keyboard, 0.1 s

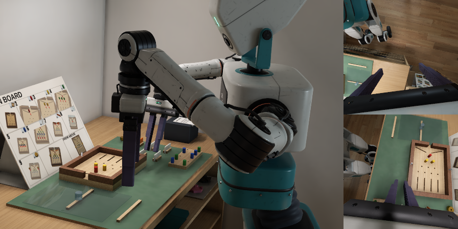R -26 640 1828, -15 93 -35, -93 -1 37, 20. L -57 444 1134, 0 100 0, -2 0 -100, 128. Base. Camera 733, 2 27 96, 100 -7 0

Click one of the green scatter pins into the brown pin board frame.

R> d21 w8
